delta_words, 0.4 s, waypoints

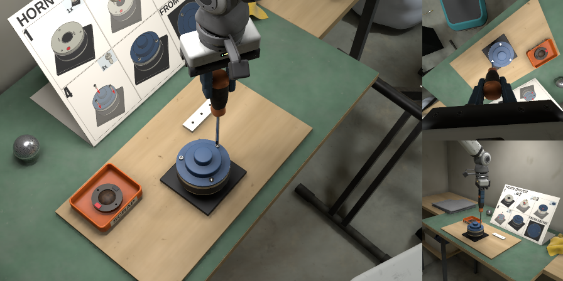R 17 761 586, 0 100 0, -93 0 -36, 29. Camera 1014, 1 84 54, 100 -1 0

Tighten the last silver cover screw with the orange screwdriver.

R left 1 near 1 ccw 56 close 29
